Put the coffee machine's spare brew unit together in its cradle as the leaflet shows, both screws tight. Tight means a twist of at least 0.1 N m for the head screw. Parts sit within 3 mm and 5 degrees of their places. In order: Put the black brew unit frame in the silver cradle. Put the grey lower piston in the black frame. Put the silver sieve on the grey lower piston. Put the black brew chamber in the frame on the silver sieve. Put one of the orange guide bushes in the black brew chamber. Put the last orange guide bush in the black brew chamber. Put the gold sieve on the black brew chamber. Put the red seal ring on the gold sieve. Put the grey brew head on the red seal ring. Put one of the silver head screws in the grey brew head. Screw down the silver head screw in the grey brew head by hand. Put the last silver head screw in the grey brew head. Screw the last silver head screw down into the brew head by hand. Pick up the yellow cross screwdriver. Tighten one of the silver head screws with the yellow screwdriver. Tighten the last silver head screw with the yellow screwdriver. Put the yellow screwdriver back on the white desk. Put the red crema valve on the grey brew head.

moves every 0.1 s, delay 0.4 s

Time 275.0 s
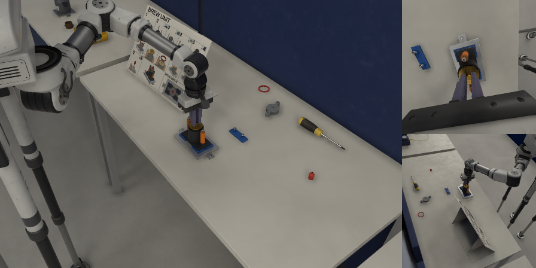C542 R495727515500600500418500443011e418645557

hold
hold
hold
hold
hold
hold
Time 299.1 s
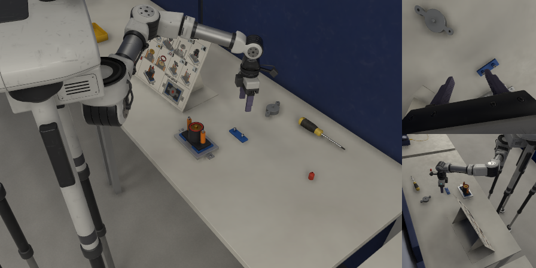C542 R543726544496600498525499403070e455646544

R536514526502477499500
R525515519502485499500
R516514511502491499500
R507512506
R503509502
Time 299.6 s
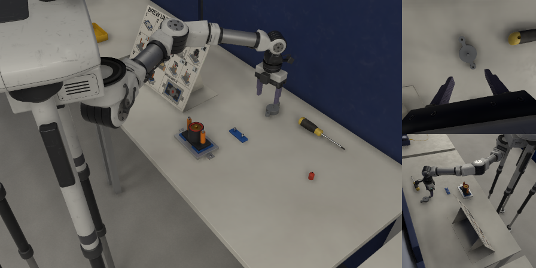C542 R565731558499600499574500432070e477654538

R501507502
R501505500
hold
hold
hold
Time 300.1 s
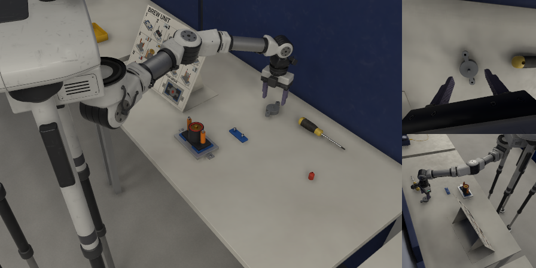C542 R571737562500600500581500441070e487661532

R499509500
R499518500
R499523500
R501520500
R501515500
R501510500
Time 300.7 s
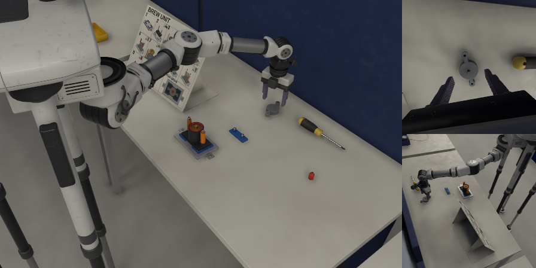C542 R571738562500600501581500441070e488662532

R500506500
R500504500
hold
hold
hold
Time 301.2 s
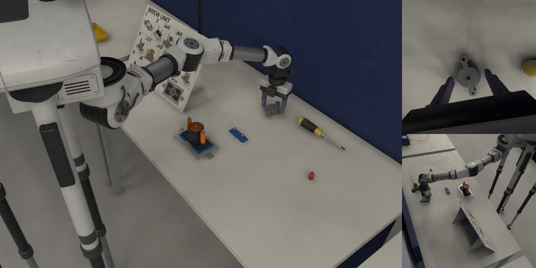C542 R571747562500600500581500441070e489667531

R500500500500500500460
R500500500500500500460
R500500500500500500460
R500500500500500500460
R500500500500500500460
R500500500500500500490
R500500500500500500490
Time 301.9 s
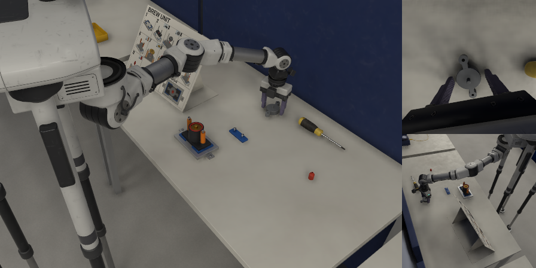C542 R571748562500600500581500441065e489668531

R500500500500500500490
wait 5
R500494500
R499486500500499500500
R494479497500497500500
R487475492500495500500
R476473485500491500500
R465472479499486500500
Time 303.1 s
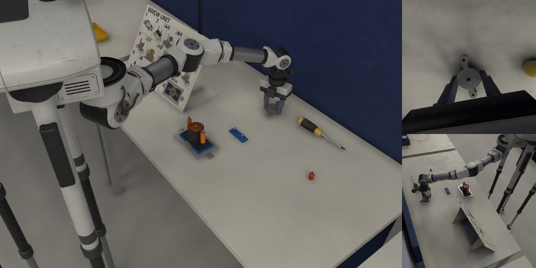C542 R571747562500600501581500441051e489667531

R454475471499479500500
R447477466499474500500e443467517
R443480462499471501500e442469512
R441481462499469501500e446468506
R441482461499467501500
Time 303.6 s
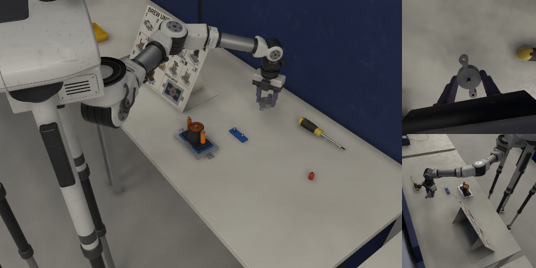C542 R560735556501600501589500455051e476656538

R441483461499467501500e449468497
R440485461499468501500e446482497
R440487462499470501500e443497498
R443489464499473500500e444502496
R448491467499477500500e450497492
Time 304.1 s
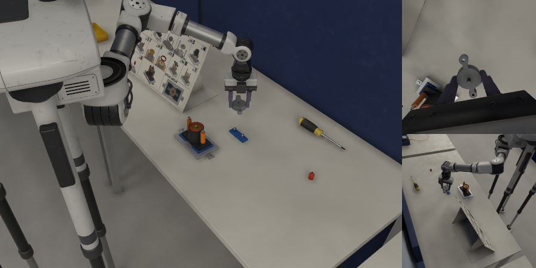C542 R531725538501600501600499505051e448639544

R457496473499482500500
R467501479499487501500e472501493
R479506486499492501500e482512499
R488509491e490516502
R495509496500498500500e495513503
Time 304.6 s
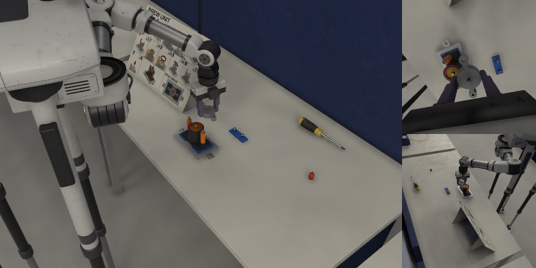C542 R503719520500600501587499549051e421634541

R498508498
R499506500
R500505500
hold
hold
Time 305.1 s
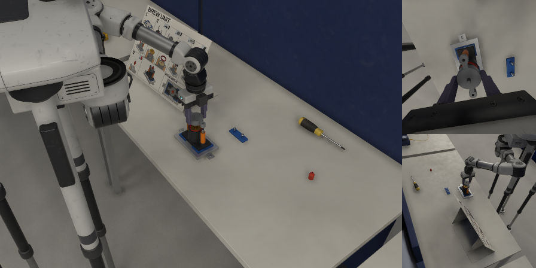C542 R495722515500600500582500558051e412638540

hold
R501501500
R501503500
R501504500
hold
R500501501
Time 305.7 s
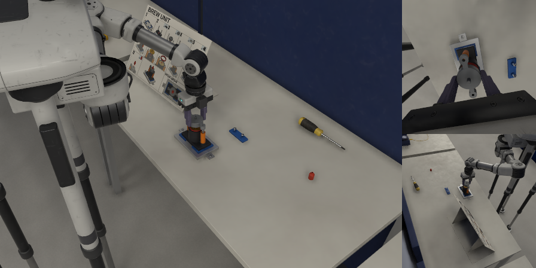C542 R495724515500600500582500558051e413639541

hold
hold
hold
hold
R500500500
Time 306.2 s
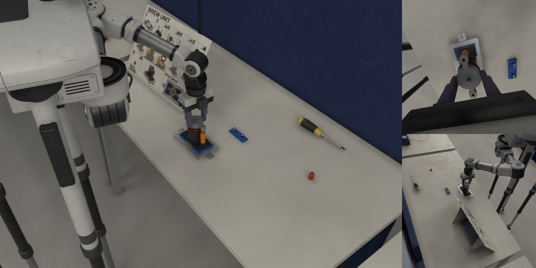C542 R495725515500600500582500558051e413640541

R500501500
R500502500
R500503500
R500503500
R500503500
R500503500
hold
R500501500
hold
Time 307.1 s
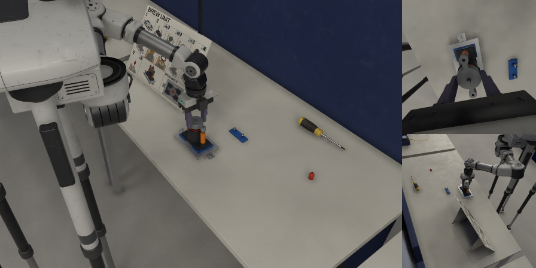C542 R495727515500600500582500558051e413640541

hold
R500502500
R500503500
R500504500
hold
R500501500
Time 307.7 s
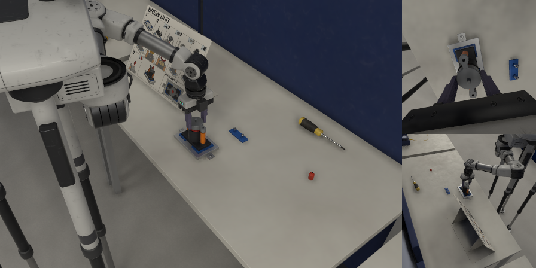C542 R495727515500600500582500558051e414641542

hold
R500501500
hold
hold
R500501500500500500514
R500501500500500500511
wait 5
R500500500
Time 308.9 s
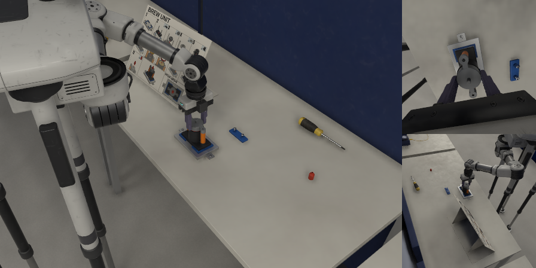C542 R495728515500600500582500558051e414641542

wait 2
R500494500
R500487500
R502480501
R507478503500500500464
R520480508
R533486513
R544497517
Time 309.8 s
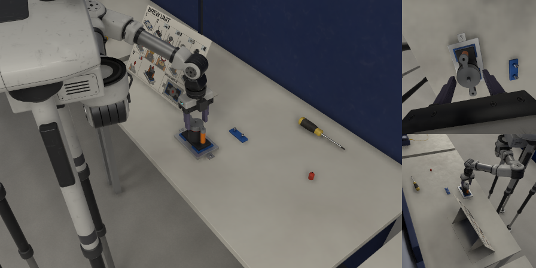C542 R495726515500600500582500558062e413640541

R551508519500499500500
R553518519
R551524519
R541528516
R529529512
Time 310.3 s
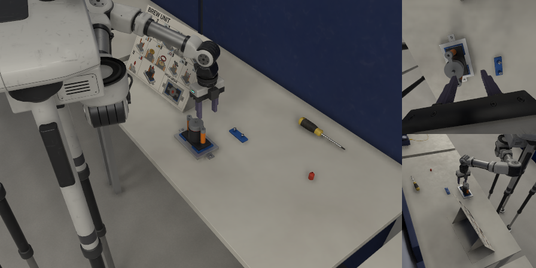C542 R507719520500600500582500558046e423637543

R516527507
R508522504
R503516502
R500512501
R499508501
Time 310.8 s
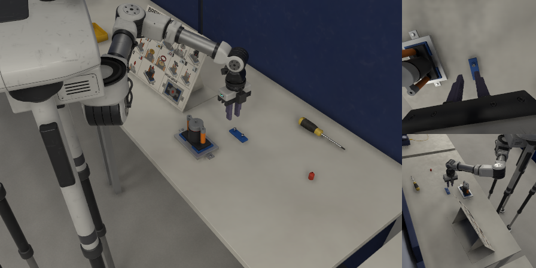C542 R529730527499600500581501559026e444647546

R499505501e498507501
Re498506501
hold
hold
hold
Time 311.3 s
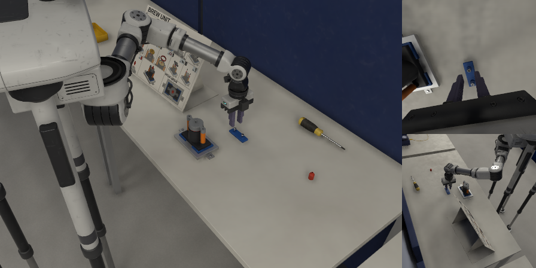C542 R531738529500600500581500559026e447651546

R498504504
R497509508
R497512508
R498512504
R499509501
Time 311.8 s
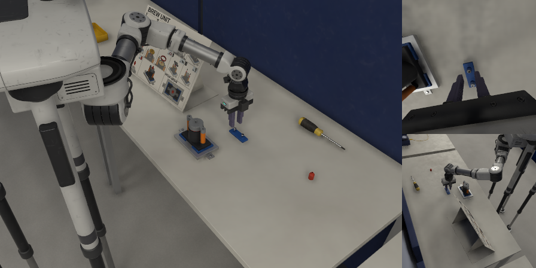C542 R531738529500600500581500559026e447653546

R500507500
R500505500
R500505500
hold
hold
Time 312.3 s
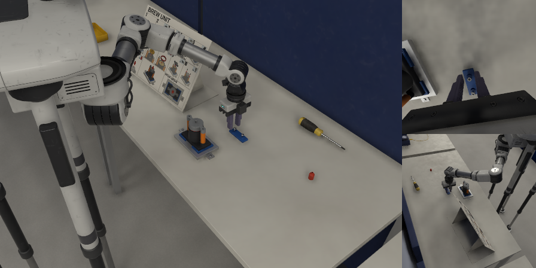C542 R530744531500600500581500559026e446655547

hold
R499499500
R499499500500500500474
R499499500
hold
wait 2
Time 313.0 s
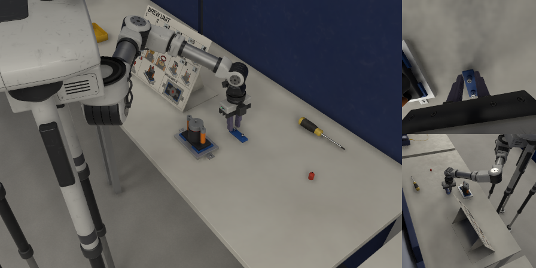C542 R530745531500600500581500559026e446656547

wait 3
R500494500
R499488500
R496482499
R492480498
R484477496
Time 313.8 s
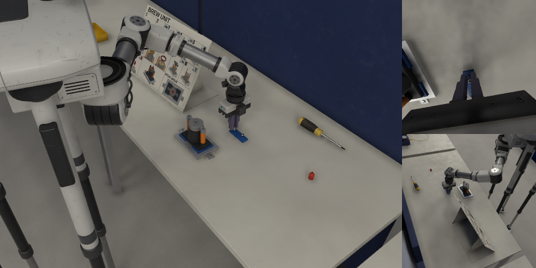C542 R530745531500600500581500559010e446656547

R475475495
R465472493
R458471491
R453471490
R452472490
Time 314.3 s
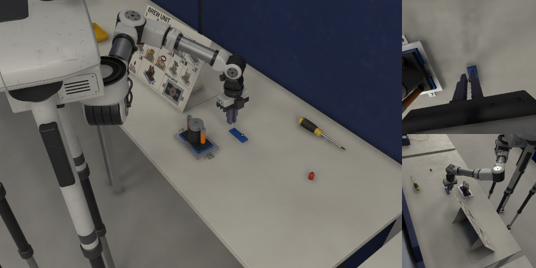C542 R526736530500600500581500559010e442650546

R455476491
R460481491
R467488493
R473494495
R481502497
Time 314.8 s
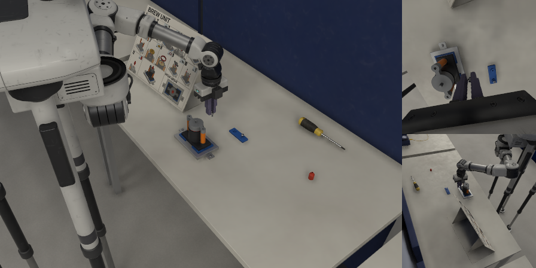C542 R506722527501600501581499559010e420639543

R489506498
R495508499
R498508499
R500506500
R501504500
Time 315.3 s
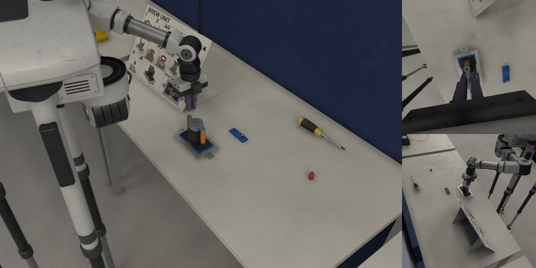C542 R490717524500600500581500559010e404634536

hold
R500501500
hold
hold
R500501501
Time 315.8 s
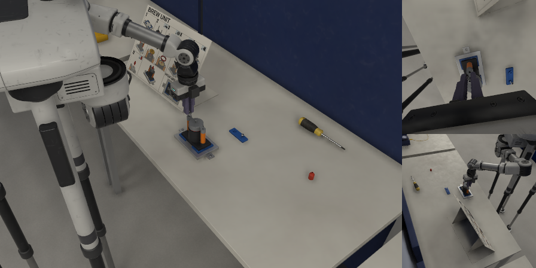C542 R489720523500600500581500559010e403635537

R500503502
R500503502
R500503501
hold
hold
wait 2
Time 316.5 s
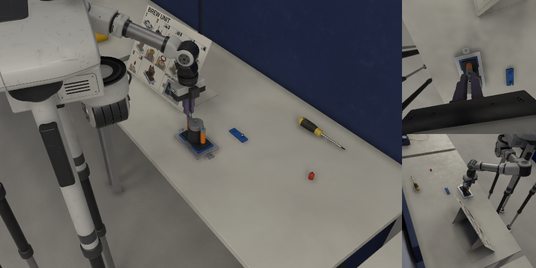C542 R489721524500600500581500559010e403636537

hold
R500502501
R500504501e501505501
R501504500e501507502
R501503500e501503501
Re502502501
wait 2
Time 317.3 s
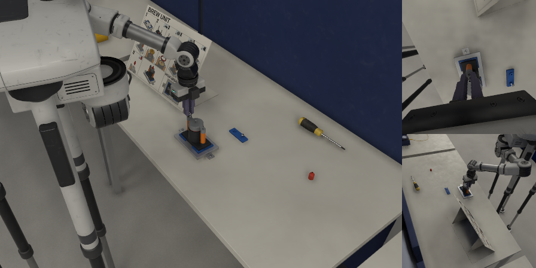C542 R489722524500600500581500559010e404637537

hold
R500500499
R501498499
hold
hold
R500501500
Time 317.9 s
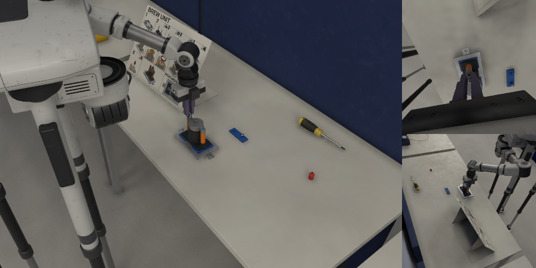C542 R489722524500600500581500559010e404638537

R500502500
R500504500
R500504499
hold
hold
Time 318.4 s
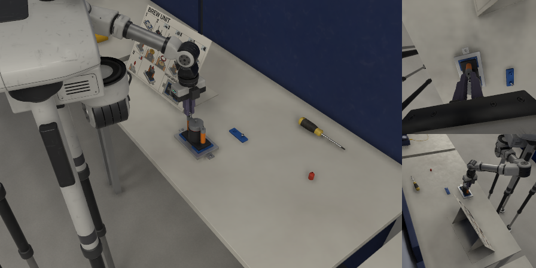C542 R489722524500600500581500559010e404637537

R500502500
R500501500
R499501501
hold
hold
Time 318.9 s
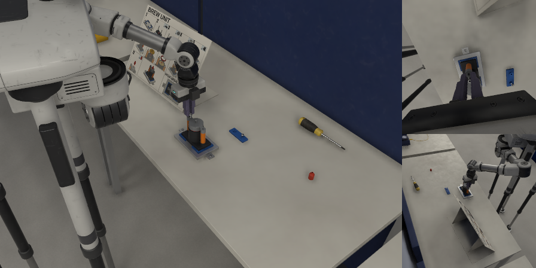C542 R489722524500600500581500559010e404637537

R499501500
R499501499
hold
R500501499
hold
R501501500
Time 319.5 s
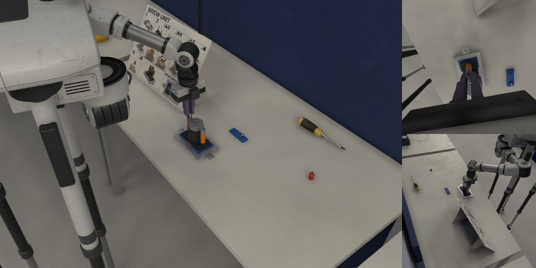C542 R489722524500600500581500559010e403637537

R501501501
hold
R500501502
hold
R499502501
R500503500
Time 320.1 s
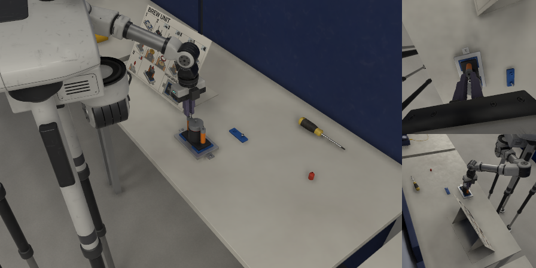C542 R489722524500600500581500559010e404637537

R500504500
hold
hold
R500501499
R499498499
hold
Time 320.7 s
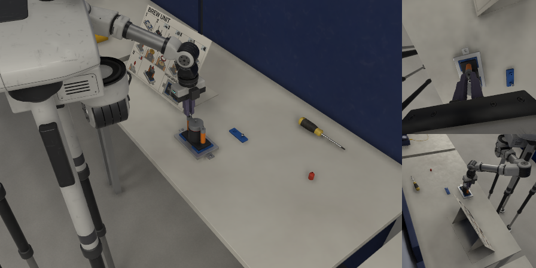C542 R489722524500600500581500559010e404637537

hold
R500501500
R500502500
R500503500
R500503500
hold
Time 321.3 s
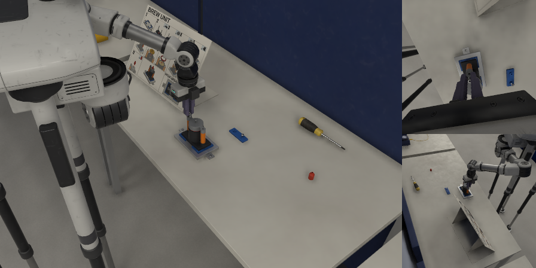C542 R489722524500600500581500559010e403637537

hold
R500500500
R500497499
R500495499
R500494500
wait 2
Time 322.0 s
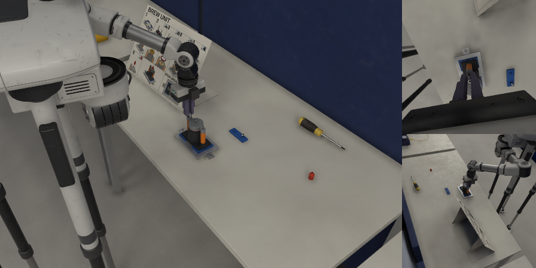C542 R489722524500600500581500559010e403637537

R500500500
hold
hold
R500502500
R501504500
R501505500
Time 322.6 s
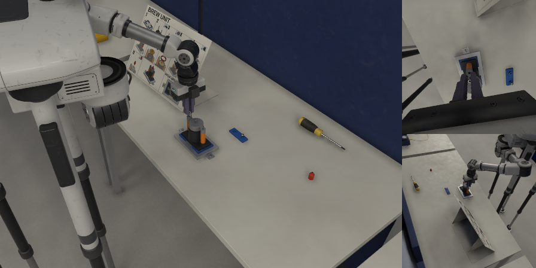C542 R489721524500600500581500559010e403636537

R501504500
R500504500
R500504500
hold
hold
R499500500
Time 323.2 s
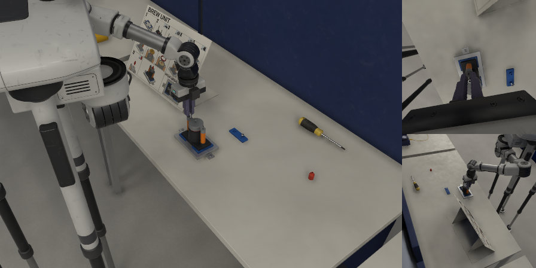C542 R489722524500600500581500559010e404637537

R499498501
R499498501
hold
R499501500
R499503500
R499504500
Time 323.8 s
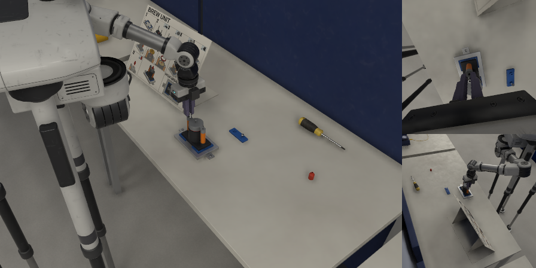C542 R489722524500600500581500559010e403637537

R500503500
hold
hold
R500502499
R501500499
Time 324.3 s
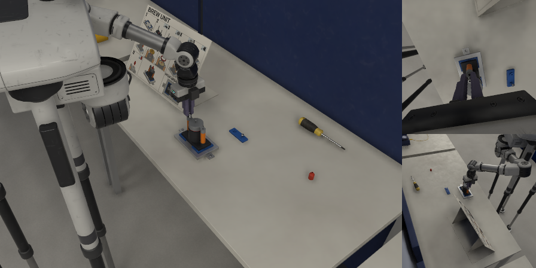C542 R489722524500600500581500559010e403637537

hold
R501500499
hold
R501501500
R500501501
hold
R499500501
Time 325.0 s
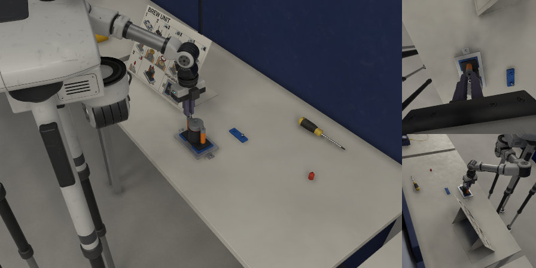C542 R489722524500600500581500559010e404637537

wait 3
R500500499
hold
hold
R501501500
R501502500
